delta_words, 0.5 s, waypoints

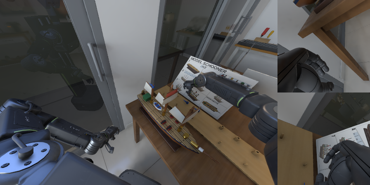R 344 465 499, 0 100 0, -2 0 100, 15, tips 14 20 91, 15 58 92, 5 36 62, -8 34 56, -18 32 50. L -155 634 245, 3 100 8, -36 9 -93, 21, tips 13 -23 105, 19 -57 105, 5 -56 105, -8 -34 55, -18 -32 50. Base. Camera 1316, 0 69 72, 100 0 0

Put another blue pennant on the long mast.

R left 1 up 1 open 1t500500500m500500499r500500499l500500500 L left 1 open 1t499500500m500500500r500500500l500500500 B502497446
